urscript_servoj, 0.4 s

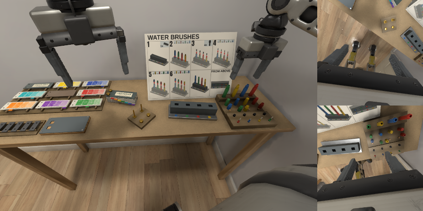R joints 81 88 -66 100 92 -105 33, 357 -478 197, 0 0 -100, -35 -94 0, 77. L joints 109 10 -80 85 107 -104 79, 403 -15 292, 0 0 -100, 0 -100 0, 110. Torso joints 372. Camera 114 -33 448, 65 -29 -71, -41 -91 0
servoj([1.4150, 1.5291, -1.1451, 1.7407, 1.6138, -1.8364, 0.5691]) # right
rq_move(76) # right
servoj([1.8943, 0.1694, -1.3925, 1.4761, 1.8759, -1.8224, 1.3753]) # left
rq_move(0) # left
set_torso([0.372])

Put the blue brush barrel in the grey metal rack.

servoj([1.3337, 1.4744, -1.1780, 1.4013, 1.5197, -1.7272, 0.2713]) # right
rq_move(196) # right
